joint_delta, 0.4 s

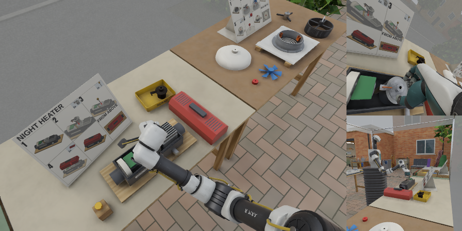R joints 27 18 94 -9 -93 42, 526 -412 149, 0 0 -100, 65 -76 0, 29, tips 15 17 125, 15 77 125, 7 44 70, -10 41 60, -21 39 55. Torso joints 358. Base. Camera 239 -42 931, 25 -54 -80, -92 -40 -1

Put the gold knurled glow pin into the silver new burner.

R496427574593522235499t500500500i500500500m499500504r500499505l500501503 B500500500
